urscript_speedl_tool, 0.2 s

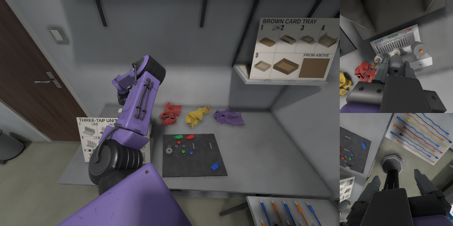R 371 290 -5, 0 100 0, 60 0 -80, 94. L -277 578 600, 0 100 0, -84 0 54, 40. Base. Head 53 45. Camera 783, 0 71 70, 100 0 0

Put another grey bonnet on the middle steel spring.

speedl(in_tool([0.000, 0.000, 0.000, 0.00, 0.00, 0.00]), a=5) # right
rq_move(0) # right
speedl(in_tool([-0.002, 0.001, 0.073, 0.00, 0.00, 0.00]), a=5) # left
rq_move(170) # left
set_base([0.000, 0.000, 0.00])
set_head([0.00, 0.00])
